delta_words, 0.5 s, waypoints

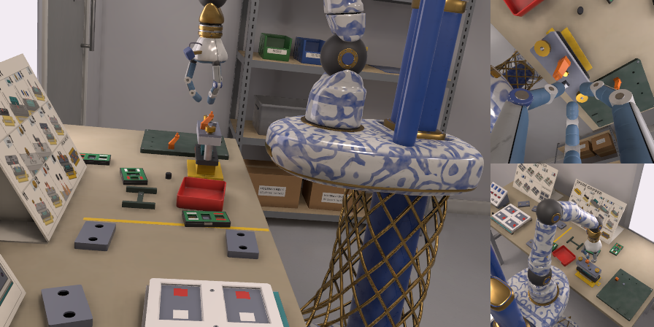R -70 243 1363, 4 100 2, -52 0 85, 25, tips 0 -20 147, 17 10 147, -18 10 147. Base. Camera 426, 3 29 96, 99 -12 0

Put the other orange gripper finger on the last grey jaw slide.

R left 53 down 37 away 94 tipnear 1 cw 17 tipleft 2 open 1t500500500i500500500m500500500
